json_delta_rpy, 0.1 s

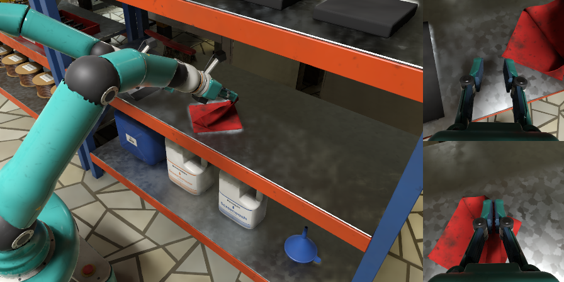R 718 -250 710, 79 -21 -58, -25 -97 0, 2. L 641 -57 709, 74 -25 -62, -32 -95 0, 30. Camera -11 -795 1278, 59 50 -63, 65 -76 0

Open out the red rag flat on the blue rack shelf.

{"right": {"grip": 0.05}, "left": {"position": {"x": 6.1, "y": -12.1, "z": -4.6}, "rotation": {"roll": -0.1, "pitch": 0.0, "yaw": -1.2}}}
